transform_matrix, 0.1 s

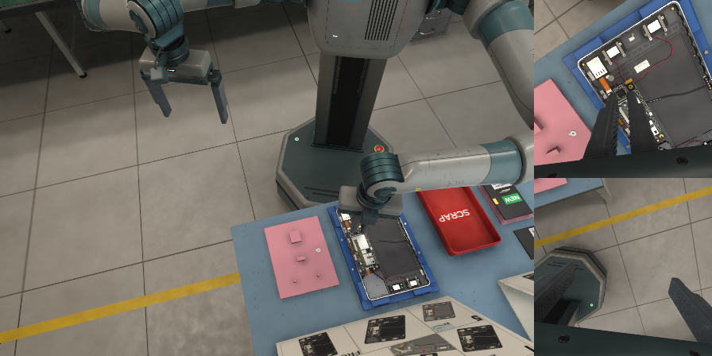R 475 -355 279, 0 0 -100, 0 -100 0, 128. L 594 59 50, 0 0 -100, -4 100 0, 13. Base. Camera 952 -47 882, -48 -16 -86, -20 98 -7
right matrix: 1.000 0.000 -0.002 0.475 0.000 -1.000 0.002 -0.355 -0.002 -0.002 -1.000 0.279; gripper: 0.128
left matrix: -0.999 -0.041 0.004 0.594 -0.041 0.999 -0.001 0.059 -0.004 -0.001 -1.000 0.050; gripper: 0.013
base: 0.000 0.000 0.000

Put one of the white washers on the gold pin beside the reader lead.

right matrix: 1.000 0.000 -0.001 0.475 0.000 -1.000 0.001 -0.354 -0.001 -0.001 -1.000 0.279
left matrix: -0.907 0.420 0.002 0.582 0.420 0.907 -0.002 0.070 -0.003 -0.001 -1.000 0.041; gripper: 0.012
